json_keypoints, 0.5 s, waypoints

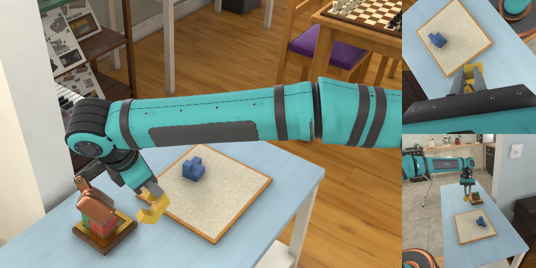R 667 214 137, -21 -43 -88, -88 47 -2, 20. Camera 240 717 808, 41 -66 -63, -84 -55 2
{"arm": {"points": [691.9, 264.9, 242.6, 684.5, 204.4, 137.3, 648.9, 223.3, 136.6]}}

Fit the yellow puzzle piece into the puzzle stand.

{"arm": {"points": [667.6, 313.2, 226.0, 715.1, 241.6, 140.8, 686.8, 229.7, 140.6]}}
